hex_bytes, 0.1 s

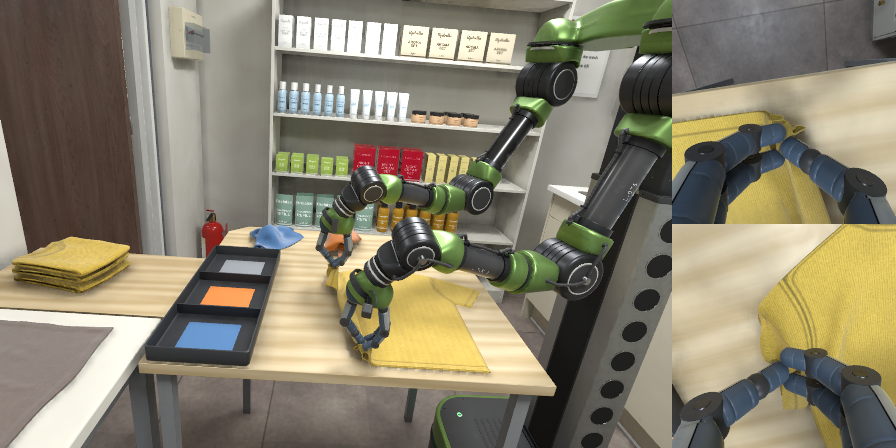R 29 463 981, 0 100 0, 99 0 -16, 0, tips 0 -5 141, 12 6 144, -12 6 144. L 93 487 673, 0 100 1, -97 0 23, 0, tips 0 6 143, 12 -7 144, -12 -6 144. Base. Camera 534, 3 34 94, 100 -8 0

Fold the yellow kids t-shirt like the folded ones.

816867798800800800FFF8008008008008008008008008007F77D77E4800800800FFF800800800800800800800800800800800800
